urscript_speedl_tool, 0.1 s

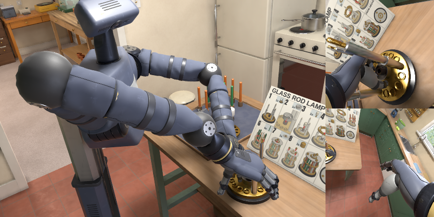R 142 552 541, 0 100 0, 100 0 -3, 96, tips 15 -12 123, 21 106 124, 4 106 125, -13 107 122, -28 104 102. L 247 840 889, -6 98 16, -95 0 -31, 43, tips 15 -7 124, 15 -86 125, 6 -44 74, -10 -40 65, -21 -39 58. Base. Camera 892, -5 49 87, 99 11 0

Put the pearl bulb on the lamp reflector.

speedl(in_tool([0.000, 0.000, 0.000, 0.00, 0.00, 0.00]), a=5) # right
rq_move(0) # right
set_thumb([0.000, 0.000, 0.000]) # right
set_index([0.000, 0.000, 0.000]) # right
set_middle([0.000, 0.000, 0.000]) # right
set_ring([0.000, 0.000, 0.000]) # right
set_little([0.000, 0.000, 0.000]) # right
speedl(in_tool([-0.003, -0.001, -0.029, 0.00, 0.00, 0.00]), a=5) # left
rq_move(141) # left
set_thumb([0.000, 0.000, 0.000]) # left
set_index([0.000, 0.000, 0.000]) # left
set_middle([0.000, 0.000, 0.000]) # left
set_ring([0.000, 0.000, 0.000]) # left
set_little([0.000, 0.000, 0.000]) # left
set_base([0.000, 0.000, 0.00])
